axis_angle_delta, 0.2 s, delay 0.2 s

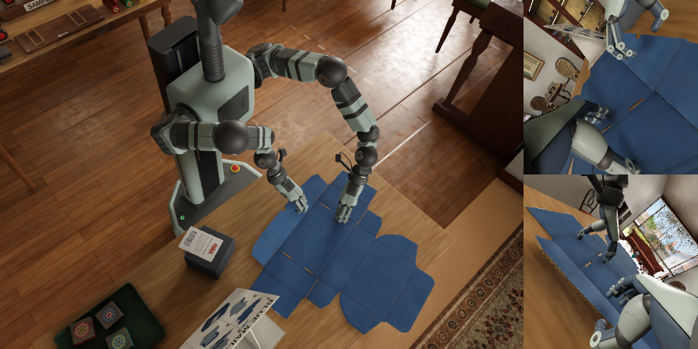R 434 -50 817, 13 0 -99, 99 1 13, 46, tips 13 12 90, 17 63 103, 4 78 101, -10 68 96. L 562 53 793, 1 -2 -100, -27 96 -2, 81, tips 13 6 103, 18 -89 104, 3 -90 105, -11 -90 102. Base. Camera 770 -635 2017, -34 42 -84, 76 65 1

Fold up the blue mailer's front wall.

right position: -0.4 0.0 -0.6; rotation: 0.01 -1.00 0.03 5.8; gripper: 5.4; thumb: 0.0 0.0 0.0; index: 0.0 0.7 0.2; middle: 0.0 0.9 0.4; ring: 0.0 0.9 0.4
left position: -0.1 0.0 -0.3; rotation: 0.73 0.65 -0.21 0.6; thumb: 0.1 0.0 0.0; middle: 0.1 0.1 0.1
base: 0.0 0.0 0.0
